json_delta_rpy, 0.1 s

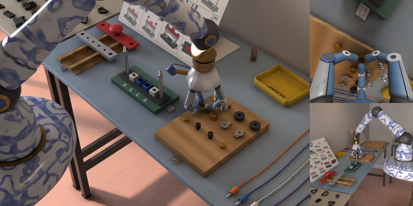R 545 -171 36, 0 0 -100, 100 -1 0, 17, tips 0 -17 132, 14 8 132, -14 8 132. Base. Camera -204 -871 988, 47 57 -67, 74 -67 -5

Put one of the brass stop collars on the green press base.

{"arm": {"position": {"x": 0.0, "y": 0.0, "z": 0.8}, "grip": 0.01, "index": {"index_x": 1.0, "index_y": 0.5, "index_z": 0.6}, "middle": {"middle_x": -1.0, "middle_y": 1.0, "middle_z": 1.1}}}
